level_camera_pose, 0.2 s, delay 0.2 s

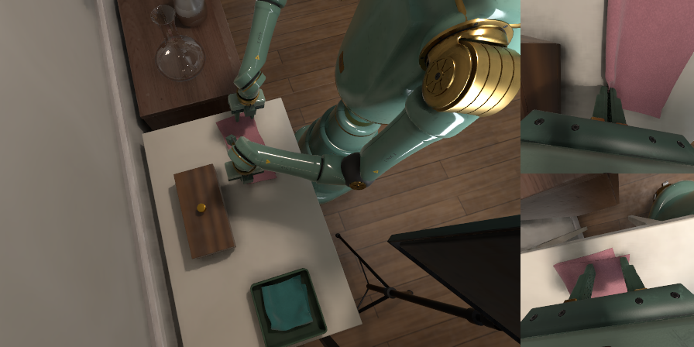R -52 901 474, -12 99 -4, 95 12 28, 44. L -50 894 249, -6 100 -2, 96 7 27, 3. Base. Camera 1738, 0 96 28, 100 0 0
R487725369488599496595512528044 L488724312494600498596507527003 B500500500

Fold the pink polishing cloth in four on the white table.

R487725369488599496595513528044 L487724312494600498596507527011
